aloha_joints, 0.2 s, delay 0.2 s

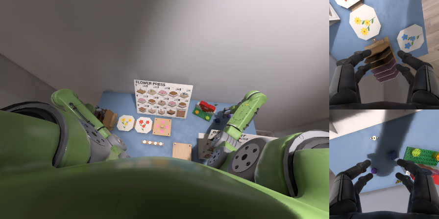R joints 35 3 26 72 134 129 24, 431 -438 906, -2 1 -100, 26 97 0, 58, tips 18 -37 147, 18 37 146, -18 36 146, -18 -36 146. L joints 53 -28 64 75 58 -145 -21, 290 474 991, -1 0 -100, -89 45 0, 58, tips 19 37 146, 18 -37 147, -18 -37 147, -18 37 146. Torso joints 842. Base. Camera 91 9 1666, 42 4 -91, 11 -99 0
[0.919, -0.487, 1.122, 1.308, 1.013, -2.539, -0.369, 0.46, 0.019, 0.037, 0.146, 0.018, -0.037, 0.147, -0.018, -0.037, 0.147, -0.018, 0.037, 0.146, 0.603, 0.059, 0.457, 1.254, 2.335, 2.243, 0.423, 0.46, 0.018, -0.037, 0.147, 0.018, 0.037, 0.146, -0.018, 0.036, 0.146, -0.018, -0.036, 0.146, 0.842, 0.000, 0.000, 0.000]

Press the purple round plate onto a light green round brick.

[0.920, -0.486, 1.122, 1.307, 1.013, -2.539, -0.371, 0.46, 0.019, 0.037, 0.146, 0.018, -0.037, 0.147, -0.018, -0.037, 0.147, -0.018, 0.037, 0.146, 0.642, 0.322, 0.242, 1.007, 2.524, 1.914, 0.553, 0.26, 0.018, -0.027, 0.146, 0.018, 0.024, 0.145, -0.018, 0.023, 0.145, -0.018, -0.023, 0.145, 0.842, 0.000, 0.000, 0.000]
